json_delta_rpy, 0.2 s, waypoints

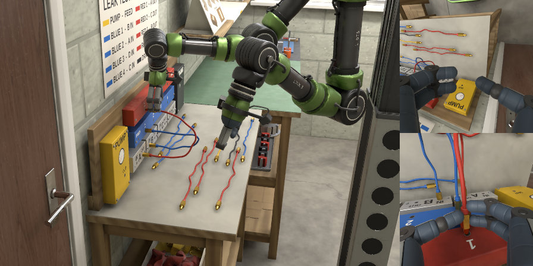R 621 21 1059, 0 26 -97, -7 96 26, 4, tips 0 -12 126, 12 9 131, -12 10 131. L 330 379 1143, 23 -38 -90, 17 92 -35, 24, tips 0 21 129, 12 -20 130, -12 -20 130. Base. Camera 184 1411 1614, 18 -90 -40, -98 -21 2

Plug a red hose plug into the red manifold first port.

{"right": {"position": {"x": 8.3, "y": -0.1, "z": 0.1}, "grip": 0.00, "thumb": {"thumb_x": 0.0, "thumb_y": 8.5, "thumb_z": -4.5}, "index": {"index_x": 0.0, "index_y": -9.0, "index_z": -5.9}, "middle": {"middle_x": 0.0, "middle_y": -9.7, "middle_z": -5.7}}, "left": {"position": {"x": 0.1, "y": 0.1, "z": -0.1}, "thumb": {"thumb_x": 0.0, "thumb_y": 0.2, "thumb_z": -0.7}, "index": {"index_x": 0.0, "index_y": -0.2, "index_z": -0.5}, "middle": {"middle_x": 0.0, "middle_y": 0.1, "middle_z": 0.1}}, "base": {"forward": 0.1, "left": 0.0, "turn_left": 0.0}}
